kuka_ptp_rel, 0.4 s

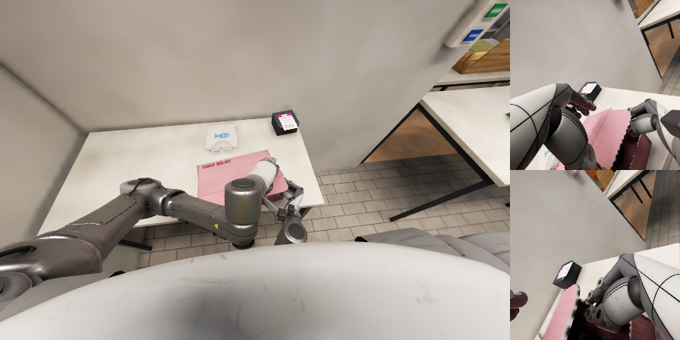R joints -34 2 -29 111 -82 -32 173, 422 -154 115, 90 39 -21, 34 -91 -25, 0, tips 17 38 134, 25 52 135, 4 55 134, -11 54 130. L joints 43 18 -88 137 -5 -103 75, 367 -88 210, 16 -9 -98, -85 49 -18, 104, tips 9 11 133, 25 -111 135, 7 -112 136, -11 -113 132. Torso joints 840. Base. Camera 119 -9 723, 51 -7 -86, -13 -99 0

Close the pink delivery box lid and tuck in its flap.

R: GRIP(0.1)
R: SET_thumb({thumb_x -1.0, thumb_y -0.1, thumb_z 0.7})
L: PTP_REL {A1 0.01, A2 0.08, A3 0.28, A4 -0.16, A5 0.18, A6 0.25, A7 -0.17}
